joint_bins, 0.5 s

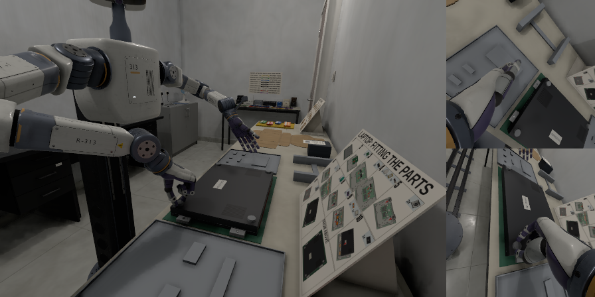R joints 56 71 -88 126 66 -36 -4, 383 -191 36, -1 1 -100, 49 87 0, 7, tips 10 31 124, 19 62 126, 6 44 70, -10 41 63, -21 40 57. L joints 6 78 -29 127 53 -43 129, 465 257 110, 30 -81 -50, -54 -58 61, 30, tips 56 -104 74, 27 -143 97, 4 -154 102, -18 -145 97, -40 -123 85. Torso joints 718. Base. Camera 688 -690 380, -31 90 -30, 94 33 3

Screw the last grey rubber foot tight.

128 128 128 128 128 128 128 39 126 116 130 126 139 130 128 128 128 128 128 128 128 128 128 128 128 128 128 128 128 128 78 128 128 128 128 128 128 128 128 128 128 128 128 128 128 128 128 128 128 128
